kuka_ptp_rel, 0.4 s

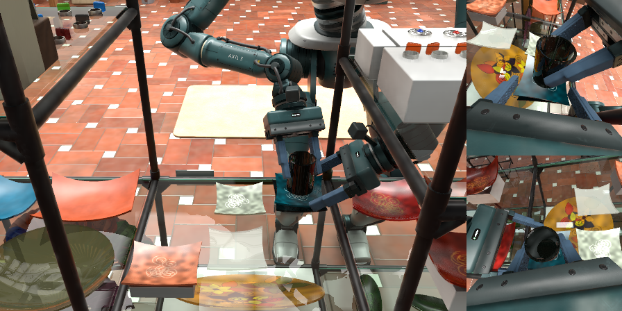R joints 10 44 -47 119 7 -59 48, 434 -173 75, 66 15 -74, 23 -97 0, 53. L joints 30 -1 -46 61 72 -58 107, 434 -144 34, -6 -81 -58, -100 8 0, 100. Torso joints 299. Camera 1114 -291 538, -85 -2 -53, -2 100 -1

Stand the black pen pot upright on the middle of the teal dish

R: PTP_REL {A1 -0.10, A2 0.20, A3 0.09, A4 0.04, A5 0.06, A6 0.24, A7 0.04}
R: GRIP(75.6)
L: GRIP(93.7)
